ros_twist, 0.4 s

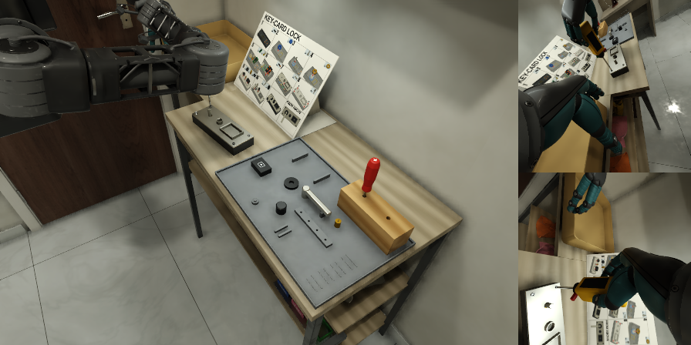R 504 142 217, 36 -37 -86, 67 74 -4, 35, tips 19 20 124, 21 71 126, 3 70 125, -13 69 121. L 453 394 149, 0 0 -100, -42 91 0, 96, tips 15 12 123, 21 -106 124, 4 -106 125, -13 -107 122. Base. Camera 93 -871 783, 37 60 -71, 85 -53 -1

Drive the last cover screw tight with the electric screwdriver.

right_twist: {linear: {x: -0.086, y: -0.005, z: 0.044}, angular: {x: 0.00, y: -0.02, z: -0.59}}
right_gripper: {position: 0.021}
right_thumb: {thumb_x: -0.004, thumb_y: 0.000, thumb_z: 0.000}
right_index: {index_x: 0.000, index_y: 0.000, index_z: 0.000}
right_middle: {middle_x: 0.000, middle_y: 0.000, middle_z: 0.000}
right_ring: {ring_x: 0.000, ring_y: 0.000, ring_z: 0.000}
left_twist: {linear: {x: 0.000, y: 0.000, z: 0.000}, angular: {x: 0.00, y: 0.00, z: 0.00}}
left_gripper: {position: 0.096}
left_thumb: {thumb_x: 0.000, thumb_y: 0.000, thumb_z: 0.000}
left_index: {index_x: 0.000, index_y: 0.000, index_z: 0.000}
left_middle: {middle_x: 0.000, middle_y: 0.000, middle_z: 0.000}
left_ring: {ring_x: 0.000, ring_y: 0.000, ring_z: 0.000}
cmd_vel: {linear: {x: 0.000, y: 0.000}, angular: {z: 0.000}}
